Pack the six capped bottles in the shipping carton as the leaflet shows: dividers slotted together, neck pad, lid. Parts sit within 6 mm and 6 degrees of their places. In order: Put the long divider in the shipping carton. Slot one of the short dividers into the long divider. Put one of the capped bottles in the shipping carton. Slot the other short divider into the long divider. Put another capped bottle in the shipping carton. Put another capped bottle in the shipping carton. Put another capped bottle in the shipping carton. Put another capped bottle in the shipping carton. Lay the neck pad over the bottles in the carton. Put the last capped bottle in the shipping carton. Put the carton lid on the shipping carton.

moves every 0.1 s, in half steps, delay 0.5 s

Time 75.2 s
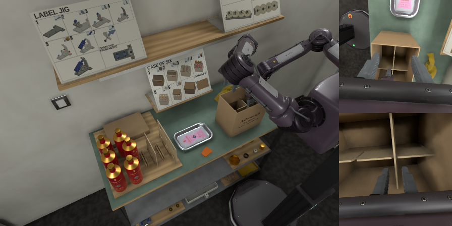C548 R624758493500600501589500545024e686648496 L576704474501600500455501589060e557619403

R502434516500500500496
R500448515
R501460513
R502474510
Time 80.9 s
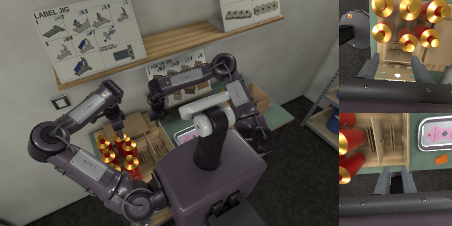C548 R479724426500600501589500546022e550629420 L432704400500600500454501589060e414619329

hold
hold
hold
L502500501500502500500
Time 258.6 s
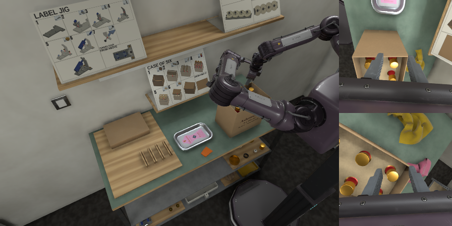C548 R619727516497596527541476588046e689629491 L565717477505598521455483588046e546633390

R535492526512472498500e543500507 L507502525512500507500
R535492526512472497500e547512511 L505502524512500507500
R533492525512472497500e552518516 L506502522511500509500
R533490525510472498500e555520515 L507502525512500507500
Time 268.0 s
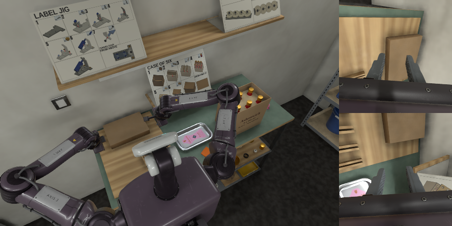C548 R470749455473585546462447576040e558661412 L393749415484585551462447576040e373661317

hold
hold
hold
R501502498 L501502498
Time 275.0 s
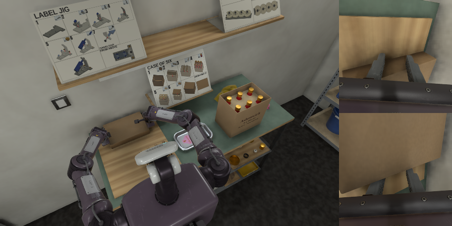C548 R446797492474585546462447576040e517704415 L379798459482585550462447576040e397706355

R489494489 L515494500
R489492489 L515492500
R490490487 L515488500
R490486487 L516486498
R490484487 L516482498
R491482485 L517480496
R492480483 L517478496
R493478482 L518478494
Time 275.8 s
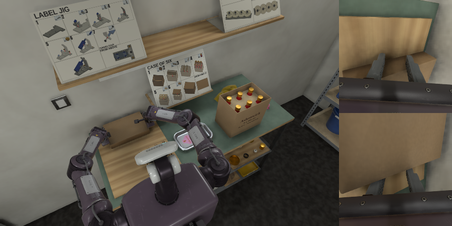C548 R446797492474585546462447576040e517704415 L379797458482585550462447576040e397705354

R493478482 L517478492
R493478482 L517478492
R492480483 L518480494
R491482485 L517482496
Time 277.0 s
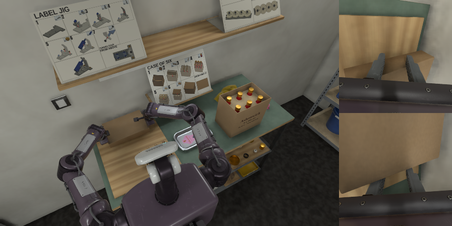C548 R447788488475585546462447576040e522696417 L380788455482585550462447576040e391698350

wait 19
R488498488 L516496503
R486498487 L520496504
R482496486 L521496507
R480496485 L523496508
L525496506
R478496484
L527496507
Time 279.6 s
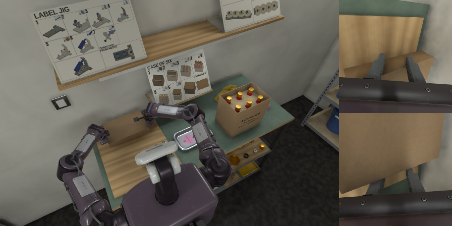C548 R447787488475585546462447576040e522696417 L380788455482585550462447576040e391698350

R477496484
hold
hold
hold
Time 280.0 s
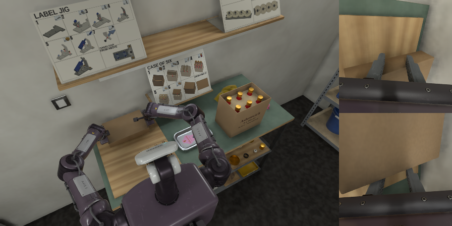C548 R447787488475585547462447576040e522696417 L380788455481585549462447576040e391698351

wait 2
L530494506
R477496482
R478494480 L528494505
R478494480 L529492504
R478492480 L529492504
R479490478 L530490502
R480490476 L530488500
R480488474 L531486498
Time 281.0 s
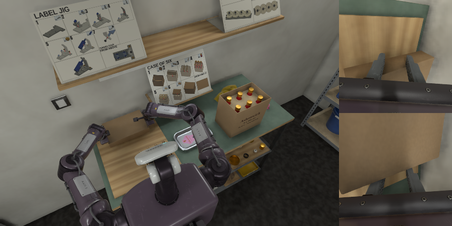C548 R447787488476585547462447576040e522696417 L380788455481585549462447576040e391698351

R483486473 L532486496
R484484471 L532484496
R484482471 L533482494
R484480471 L534480493
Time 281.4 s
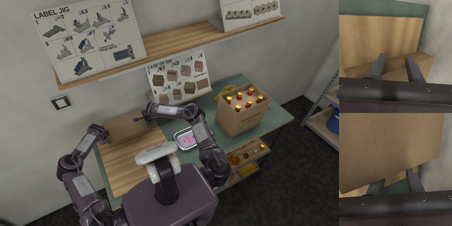C548 R448787487476585547462447576040e523695417 L381787454481585549462447576040e390697350

R485480470 L534480493
R485480468 L532480492
R487478469 L534478491
R487478470 L534476491
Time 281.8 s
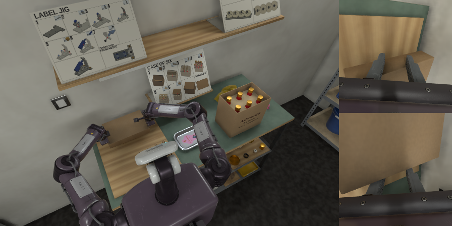C548 R449784485476585547462447576040e526692418 L382785451481585549462447576040e387694347

R487478470 L533478490
R487478469 L532478492
R485478468 L532478492
R487478469 L533478490
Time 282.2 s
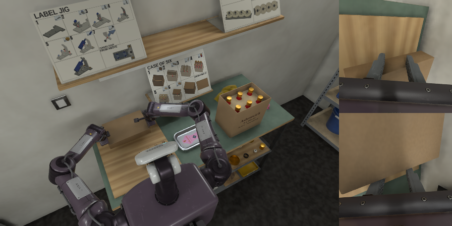C548 R450781482476585547462447576040e529690418 L383782448481585549462447576040e386692345

R487478470 L533476490
R487478470 L532476492
R487478469 L532478492
R487478469 L533478490
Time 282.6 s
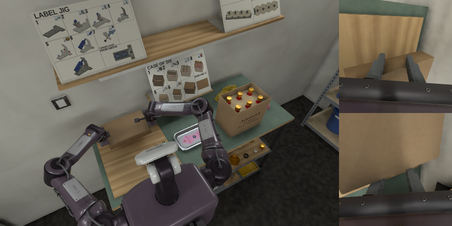C548 R452778478476585547462447576040e532687418 L385778445481585549462447576040e383690342

R487478470 L531476489
R488478471 L530478491
R488480473 L529480493
R487482475 L529480493
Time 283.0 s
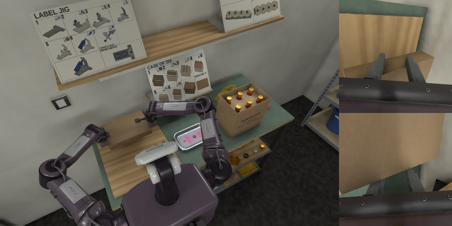C548 R454774475476585547462447576040e536685418 L387774441481585549462447576040e381687339

R487482475 L528482495
R486484477 L528484496
R483486478 L527486498
R484488482 L525488502
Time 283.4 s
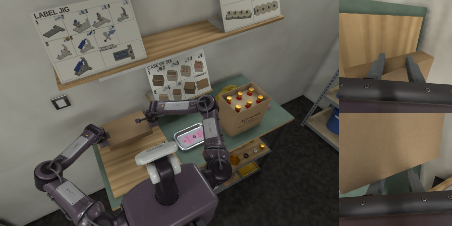C548 R455770471476585547462447576040e539682417 L388771438481585549462447576040e379685336

R483492484 L524490504
hold
R480494485 L524494506
hold
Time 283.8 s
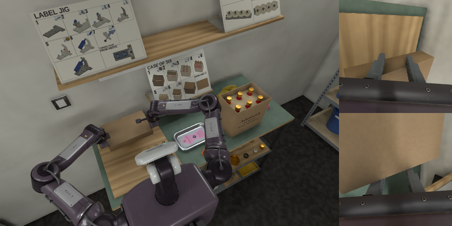C548 R456768468476585547462447576040e541681417 L389768435481585549462447576040e378684334

hold
hold
R481492488 L524492506
R481484488e493494501 L524482506e504494506
R481470488e493480501 L524470506e503480508
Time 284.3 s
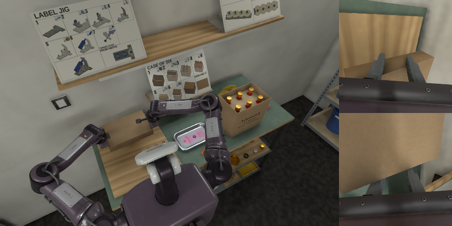C548 R457767468476585547462447576040e541680417 L390767434481585549462447576040e378683333

R482458486e491466501 L524458506e503466508
R482450486e491460501 L524450506e504460506
R480442485e494458499 L524442506e504458506
R479444487e493460501 L524442506e504458506
R479450487e491460501 L524450506e503460508
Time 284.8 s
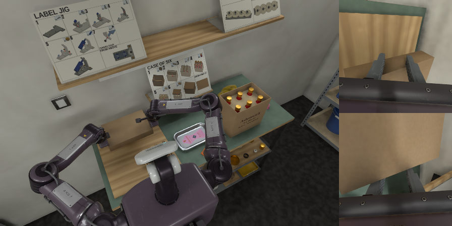C548 R457764468475585547462447576040e542677417 L390764434481585549462447576040e378681333

R481452488e491460501 L524452506e505460509
R481456488e491464501 L523456508e505464509
R482456486e491466501 L524456506e503466508
R480456485e491464501 L524454506e503466508
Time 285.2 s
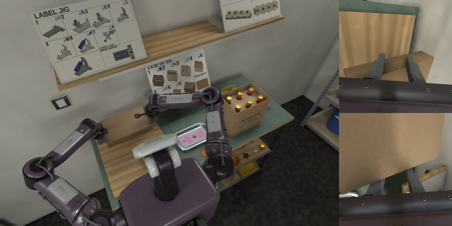C548 R457754468476585547462447576040e542670417 L390754434481585549462447576040e378673333

R479454487e490464502 L524454506e503464508
R479454487e490464502 L524456506e505462509
R481452488e491462501 L524452506e505460509
R482456486e491464501 L524456506e503464508
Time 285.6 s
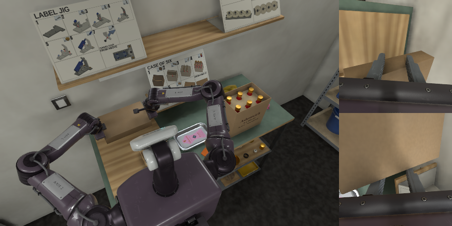C548 R457745468476585547462447576040e542660417 L390745434481585549462447576040e378664333

R480458485e490466502 L524458506e503466508
R479462487e488466502 L524460506e505466509
R479470487e488472502 L524468506e504472510
R482482486
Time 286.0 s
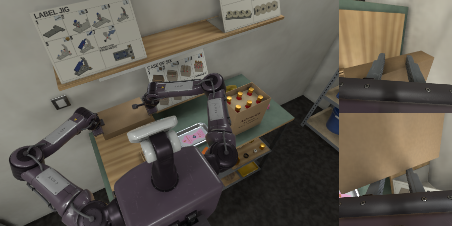C548 R457734468476585547462447576040e542649417 L390735434481585549462447576040e378652333

hold
hold
R479494487
L524492506
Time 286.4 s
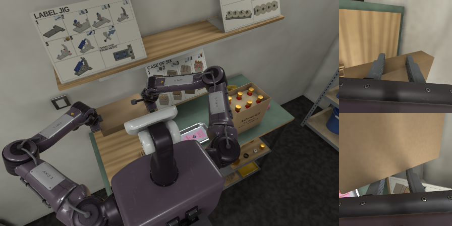C548 R457727468476585547462447576040e542642417 L390728434481585549462447576040e378646333

hold
hold
hold
B500499500
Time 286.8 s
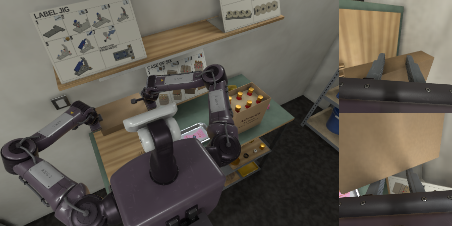C548 R457727468476585547462447576040e542640417 L390727434481585549462447576040e378644333

hold
B499498500
B499497500
B499496500
B499496500
B499495500
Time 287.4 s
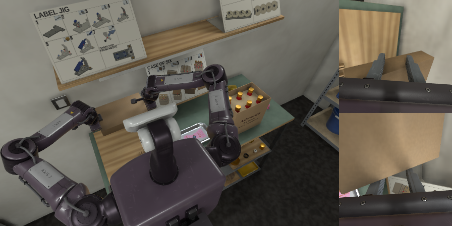C548 R457727468476585547462447576040e542640417 L390727434481585549462447576040e378644333

B499495500
B498494500
B498494500
B498493500
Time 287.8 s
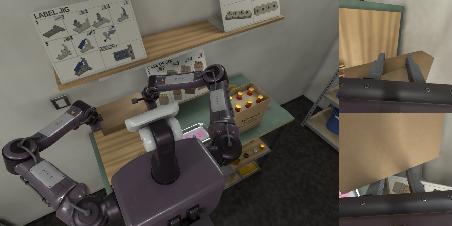C548 R458727468476585547462447576040e543640417 L391727434481585549462447576040e379644333

B498493500
B498492500
B498492500
B498491500
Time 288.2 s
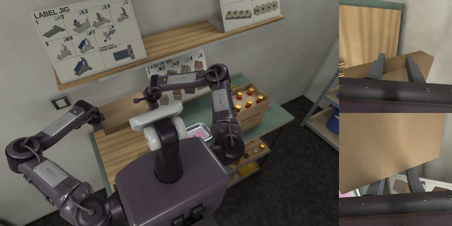C548 R460727469476585547462447576040e545640418 L393727435481585549462447576040e381644334

B497491500
B497491500
B497491500
B498490500
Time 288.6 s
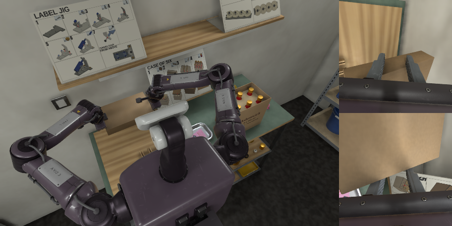C548 R464727469476585547462447576040e549640418 L397727435481585549462447576040e385644334

B498490500
B497490500
B497490500
B497489500
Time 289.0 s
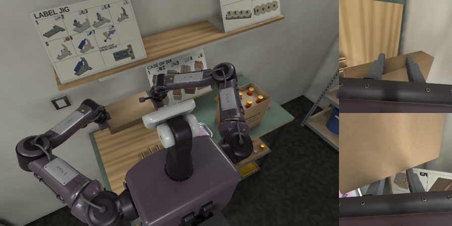C548 R468727470476585547462447576040e554640419 L401727436481585549462447576040e390644335

B497489500
B497490500
B497490500
B497490500
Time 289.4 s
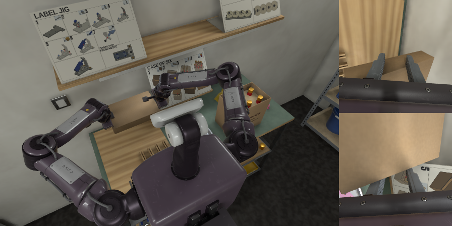C548 R472727471476585547462447576040e557640420 L405727437481585549462447576040e393644336

B498490500
B498490500
B497490500
B497491500
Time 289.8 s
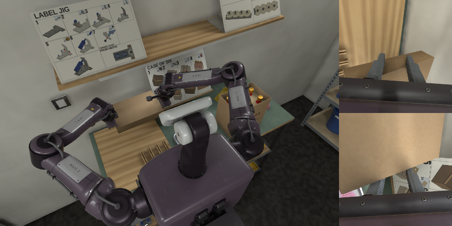C548 R478727472476585547462447576040e563640421 L411727438481585549462447576040e399644337

B498492500
R480494485 B498492500
B498491500
B498492500
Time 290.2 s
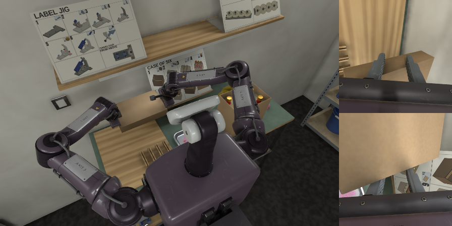C548 R482727473476585547462447576040e567640422 L415727439481585549462447576040e404644338

B498493500
B498493500
B498493500
B498494500
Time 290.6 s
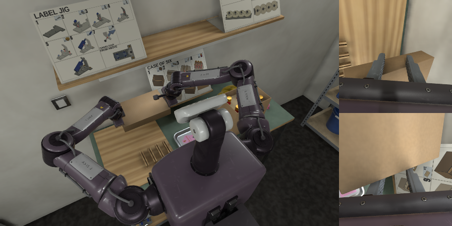C548 R486726474476585547462447576040e571640423 L419727440481585549462447576040e407644339

B499495500
B499496500
B499496500
B499497500
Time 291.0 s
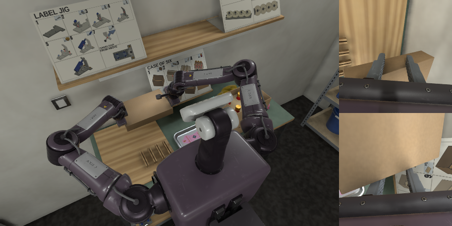C548 R489727475476585547462447576040e574640424 L422727441481585549462447576040e410644340

B499497500
hold
B500499500
hold
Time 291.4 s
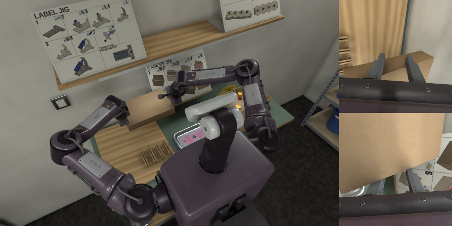C548 R491726475475585547462447576040e576640424 L425727441481585549462447576040e412644340

hold
B500499500
B499498500
B499497500
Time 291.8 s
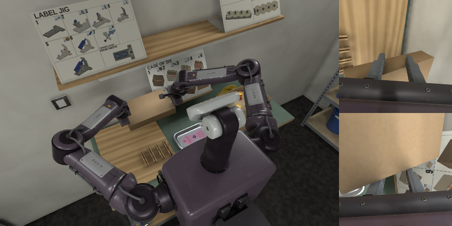C548 R493727475476585547462447576040e577640424 L426727442481585549462447576040e414644340

B499496500
B499496500
B499495500
B498494500
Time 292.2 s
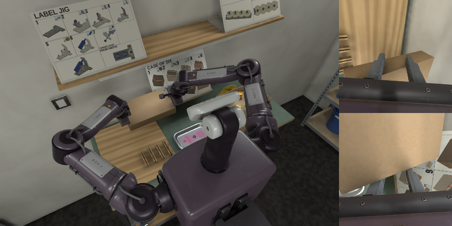C548 R493727475476585547462447576040e578640424 L426727442481585549462447576040e414644341

B498493500
B498493500
B498493500
B498492500
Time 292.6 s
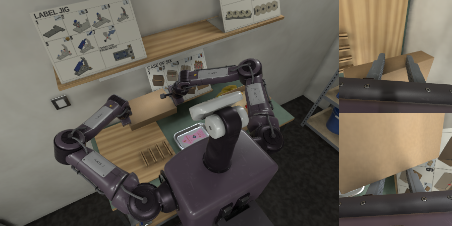C548 R494726476476585547462447576040e579640425 L427727442481585549462447576040e415644341

B498491500
B497491500
B497491500
B498490500
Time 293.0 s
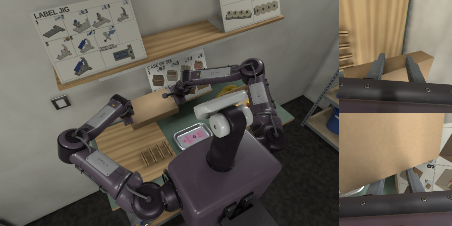C548 R498727476476585547462447576040e583640425 L431727443481585549462447576040e419644342

B498490500
B497490500
B497490500
B497490500
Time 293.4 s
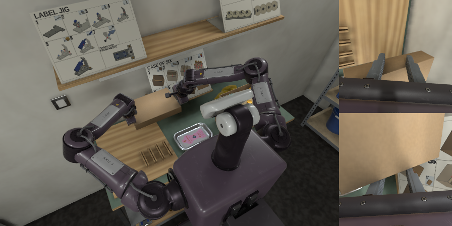C548 R501727477476585547462447576040e586640426 L434727443481585549462447576040e422644342

B497490500
B497490500
B498490500
B498491500
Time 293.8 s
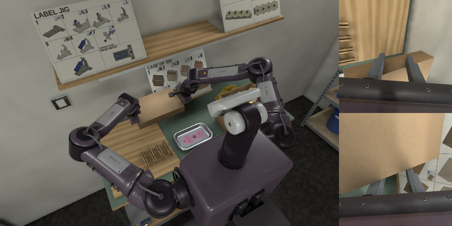C548 R506727478476585547462447576040e592640427 L439727445481585549462447576040e428644343

B498491500
B497491500
B498492501
B498493500
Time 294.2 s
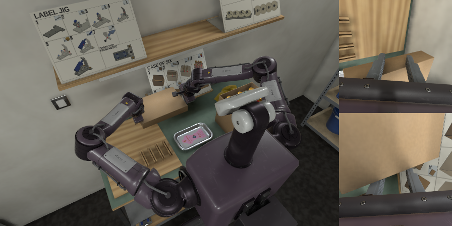C548 R510726479476585547462447576040e595640428 L443727445481585549462447576040e431644344

B498493500
B498494500
B499495500
B499496500
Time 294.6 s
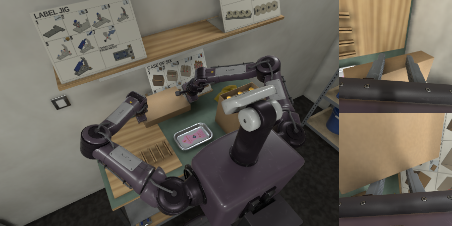C548 R514727480476585547462447576040e599640429 L447727446481585549462447576040e435644345

B499496500
B499497500
B499498500
hold
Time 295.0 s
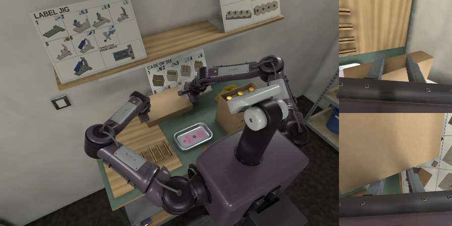C548 R517726480475585547462447576040e602640429 L450727447481585549462447576040e438644345

hold
B500499500
B500498500
B500497500
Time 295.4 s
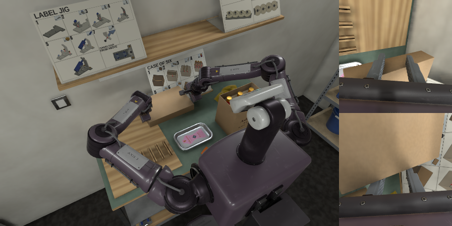C548 R519727481476585547462447576040e604640430 L452727447481585549462447576040e440644346

B499497500
B499496500
B499495500
B498494500
